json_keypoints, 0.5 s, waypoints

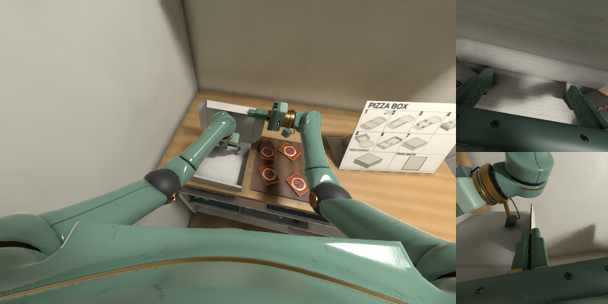R 547 -61 1106, 19 98 -1, -7 2 100, 2. L 522 33 909, 21 -4 -98, -20 -98 0, 109. Base. Camera 96 4 1512, 55 3 -83, 5 -100 0
{"right": {"points": [524.6, -179.3, 1106.8, 548.0, -61.7, 1095.2, 546.5, -61.2, 1117.0]}, "left": {"points": [497.4, 37.4, 1025.9, 509.3, -30.9, 908.5, 535.0, 96.0, 908.6]}, "base": [0.0, 0.0, 0.000]}

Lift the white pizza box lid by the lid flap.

{"right": {"points": [525.3, -180.3, 1108.5, 549.1, -62.7, 1098.3, 547.2, -62.3, 1118.2]}, "left": {"points": [495.4, 39.1, 1019.1, 508.3, -24.0, 901.8, 531.7, 92.0, 901.7]}, "base": [0.2, 0.0, 0.000]}
